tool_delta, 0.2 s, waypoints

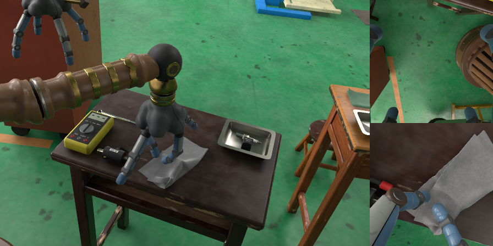R 3 677 685, 3 100 -3, 78 -5 -63, 12, tips 0 -16 179, 146 0 157, 0 16 179, -145 0 159. L -354 539 995, 0 100 0, 65 0 -76, 195, tips 0 110 179, 110 0 179, 0 -110 179, -110 0 179. Camera 1460, 6 63 77, 99 -10 0

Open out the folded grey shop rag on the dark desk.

R500500506500500500500t500500500i500500500m500500500r498500498 L500500500
